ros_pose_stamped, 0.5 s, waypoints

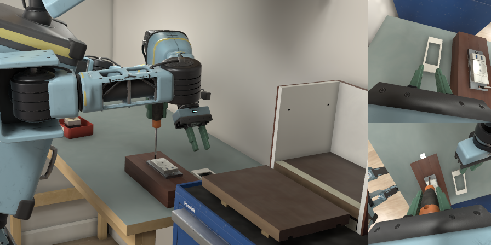R 410 61 203, 1 -1 -100, 100 7 1, 33. L 561 77 86, 12 -63 -77, -98 -18 0, 30. Base. Camera -88 -1563 728, 32 90 -31, 95 -32 5
right_pose: {position: {x: 0.4096, y: 0.0606, z: 0.2030}, orientation: {x: 0.681, y: 0.732, z: -0.002, w: 0.006}}
right_gripper: {position: 0.0326}
left_pose: {position: {x: 0.5607, y: 0.0772, z: 0.0856}, orientation: {x: 0.721, y: -0.603, z: 0.262, w: 0.218}}
left_gripper: {position: 0.0298}
base: {forward: 0.0000, left: 0.0000, turn_left: 0.000}

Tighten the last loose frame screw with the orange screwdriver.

right_pose: {position: {x: 0.4115, y: 0.0604, z: 0.1989}, orientation: {x: 0.975, y: 0.221, z: -0.003, w: 0.002}}
right_gripper: {position: 0.0000}
left_pose: {position: {x: 0.5611, y: 0.0774, z: 0.0857}, orientation: {x: 0.721, y: -0.603, z: 0.262, w: 0.218}}
